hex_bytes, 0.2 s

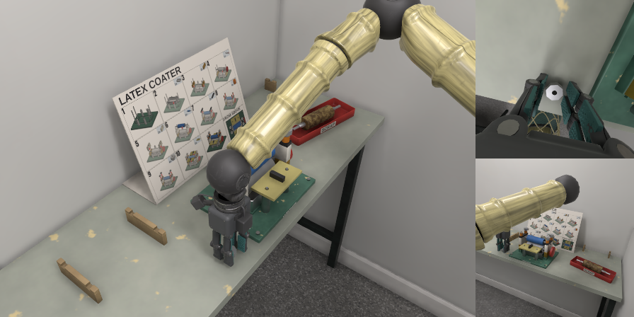R -18 766 614, 0 100 0, 60 0 80, 38. Base. Camera 792, 0 63 77, 100 0 0

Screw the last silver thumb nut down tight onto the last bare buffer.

806803819800800800AA2800800800
